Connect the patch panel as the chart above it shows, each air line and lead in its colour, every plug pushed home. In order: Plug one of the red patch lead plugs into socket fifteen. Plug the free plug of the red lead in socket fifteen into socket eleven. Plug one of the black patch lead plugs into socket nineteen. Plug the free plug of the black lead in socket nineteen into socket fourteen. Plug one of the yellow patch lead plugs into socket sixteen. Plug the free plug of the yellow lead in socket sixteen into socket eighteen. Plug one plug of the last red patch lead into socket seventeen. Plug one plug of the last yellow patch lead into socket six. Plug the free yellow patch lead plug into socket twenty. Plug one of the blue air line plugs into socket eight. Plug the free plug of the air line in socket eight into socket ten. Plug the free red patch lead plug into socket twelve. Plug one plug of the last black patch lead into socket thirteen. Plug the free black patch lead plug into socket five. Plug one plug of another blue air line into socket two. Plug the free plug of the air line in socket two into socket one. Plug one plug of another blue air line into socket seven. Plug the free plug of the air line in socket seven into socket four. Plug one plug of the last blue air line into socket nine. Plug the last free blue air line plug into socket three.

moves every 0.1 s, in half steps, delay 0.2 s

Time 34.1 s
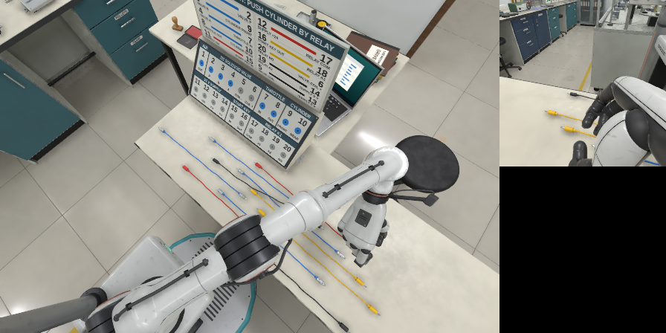C569 R583696249541584464432501427012t524543654i525590656m509561606r486557594l469556585e490619250

R497546499e502546499
R497540499e500542500
R497532499e500540500
R499520498e499534498
hold
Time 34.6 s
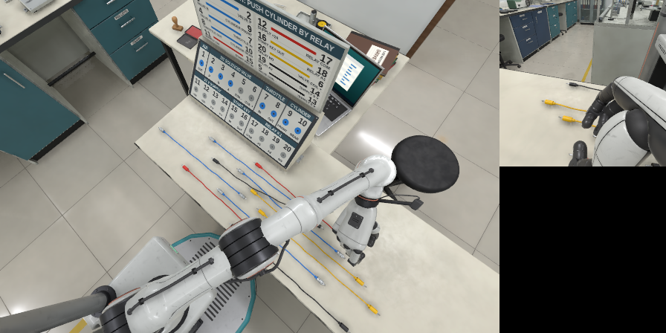C569 R583708249541584464432501427012t524543654i525590656m509561606r486557594l469556585e490629250

R497498499
hold
hold
hold
R500508500t500501500
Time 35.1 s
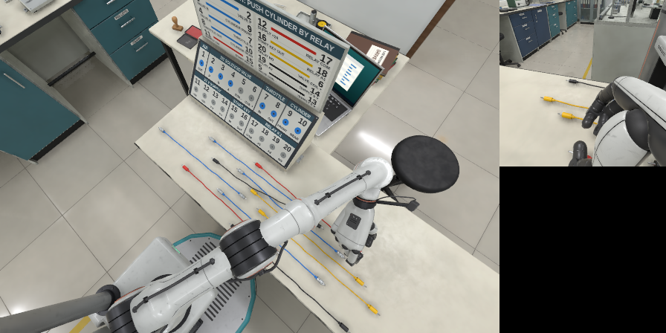C569 R583711249541584464432502427012t524543654i525590656m509561606r486557594l469556585e490633250

R502516499t500504499i500496499m500500498r500500498l501500499
R502524499t500502500i500498500m500501500r501500500l501500500
R502528499502500499500t500504499i500496499m500500499r500500499l500500499
R502532499t500499501i500500501m500500501r500500501l500500501
R502530499m500500501
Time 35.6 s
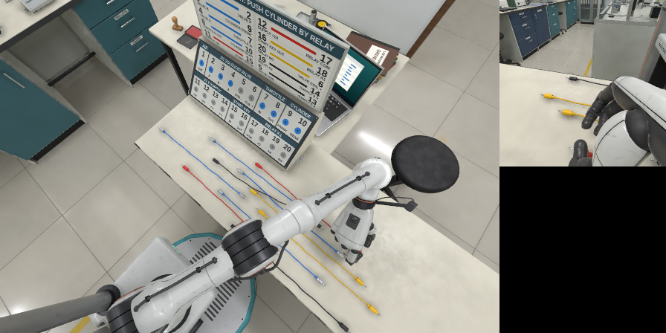C569 R583715249541584464432501427009t524545654i525588656m509562605r486557593l470555584e491636251

R499530498
R501528497
R502522499
R500514500
R500504500
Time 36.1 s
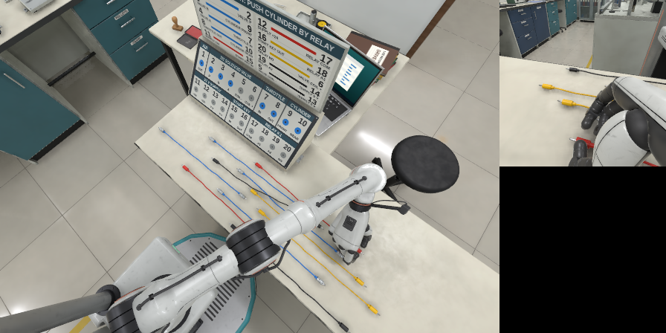C569 R584724249541584464432502427009t524544655i525589657m509561605r486557594l470555585e493641251

R497500499
hold
hold
R500498500
R500500500
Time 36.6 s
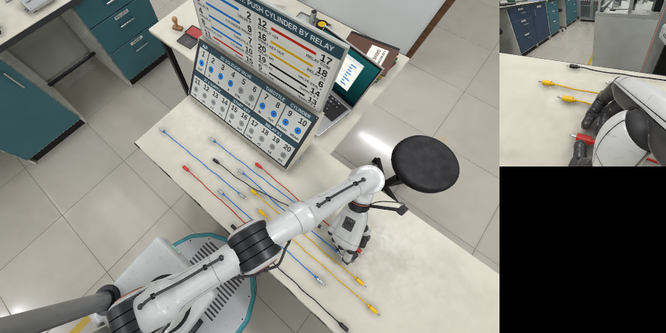C569 R585726249541584464432502427009t524544655i525589657m509561605r486557594l470555585e493641251

R497502499
R497502499
R498502501
R498502501
R497504499
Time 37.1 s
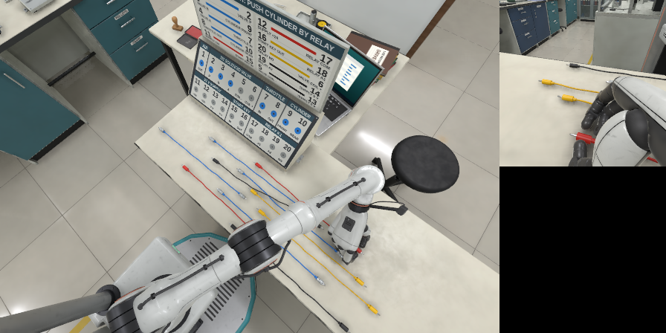C569 R585726249541584464432502427009t524544655i525589657m509561605r486557594l470555585e493642251

R499504498
hold
R497498499
hold
hold
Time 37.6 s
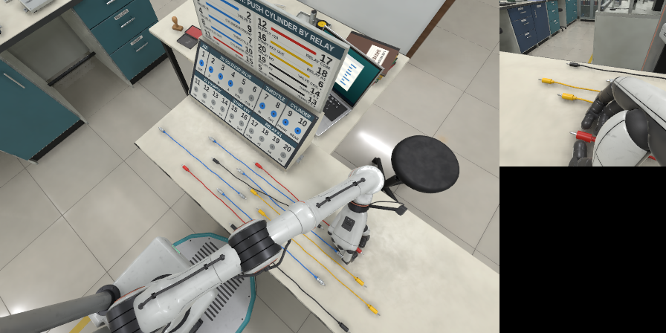C569 R585727250541584464432502427009t524544655i525589657m509561605r486557594l470555585e493642251

hold
hold
hold
hold
hold
R497500499
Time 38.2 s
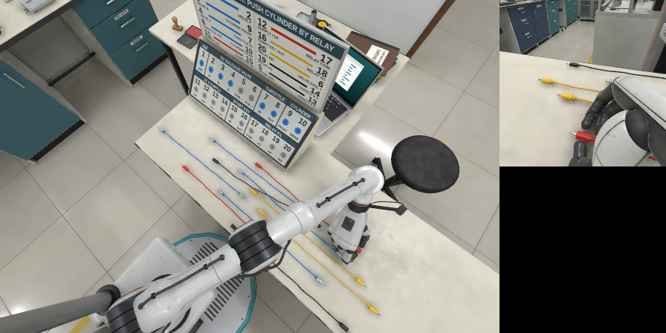C569 R585727250541584464432502427009t524544655i525589657m509561605r486557594l470555585e493642251

R497502499
hold
R499502498
hold
hold
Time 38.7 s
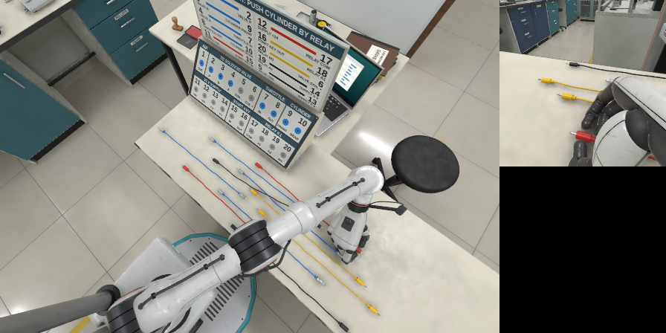C569 R585727250541584464432502427009t524544655i525588657m509561605r486557594l470555585e493642251

Rt500503500i500498500
Rt500505500i500495500
Rt500505500
Ri500495500
Rt500503500i501495500
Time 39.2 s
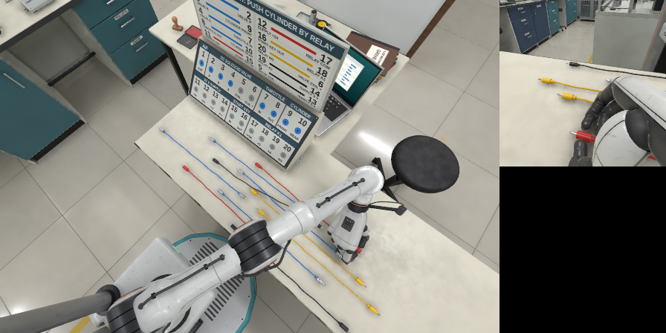C569 R585727249541584464432502427004t524548655i525585656m509561605r486557594l470555585e493643251

Ri501495500
Rt500499500i500499500
Rt500500499i500499499m500500499r500500499l500500499
Rt500503498i500497498m500500496r500500496l500500496
Rm500499495l501501496
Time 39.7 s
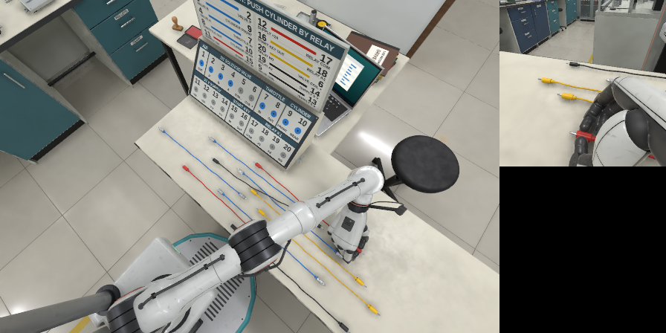C569 R585727249541584464432502427000t525550655i526581657m509561605r486557594l470555585e493643251

Rt500504499i500496499m500500495r500500496l501501496
Rm500500495r500500496l501501496
Rm500500495r500500496
Rt501504498i501496498m500500496r500501496l500501497
Rt501505498m500500496r500501496l500501497
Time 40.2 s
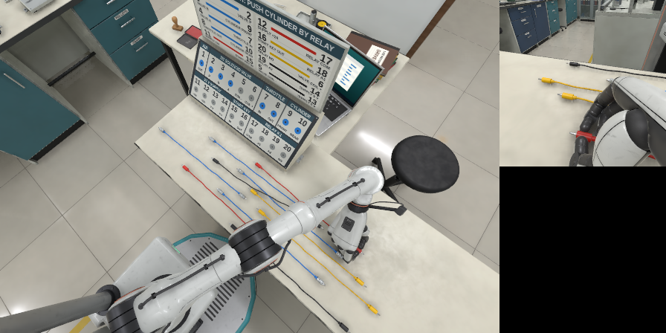C569 R585728249541584464432502427000t525551654i526580656m509561598r486557587l470557579e493642251

Rm500500496r500501496l500501497
Rt500503499i500498499m500501496r500501496l500501497
Rt500501500m500502498r499502498
Ri500499499m500501501r499502500l500500501
Rt500502499i500498499r500501502
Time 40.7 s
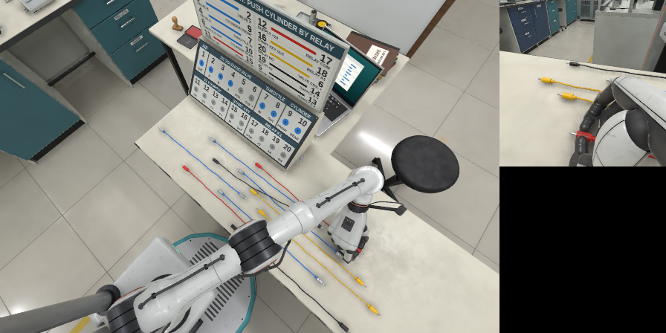C569 R585728249541584464432502427000t525551654i526580656m509562592r486558582l470558574e493643251

Rr500501501
Rm500500502r500500501
R497496499l501499501
R499490498r500500501
R499482498m500500501r500500501
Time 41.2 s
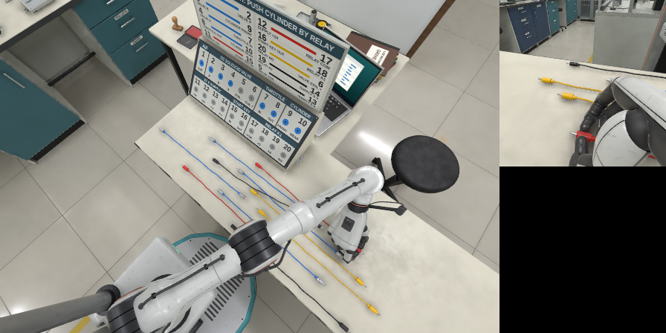C569 R585728249541584464432502427000t525551654i526581656m509562594r486559583l469558575e493642251

R499478498
R499478498
R501480497500502500500
R499482498
R499490498
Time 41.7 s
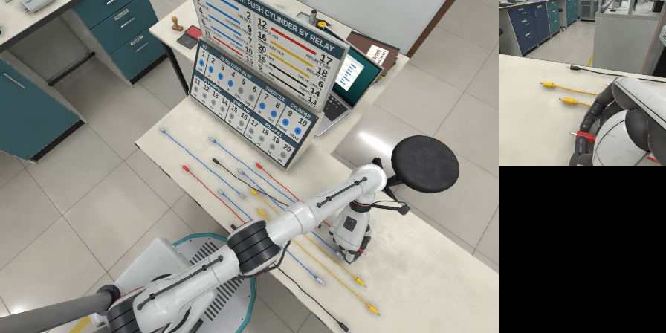C569 R585723249541584464432502427000t525551654i526581656m509562594r486559584l470557576e492640251

hold
hold
hold
R500498496t500503499i500497499m500500501l500500501
R505498492t501505498i501494498m500500499r500500499l500501499
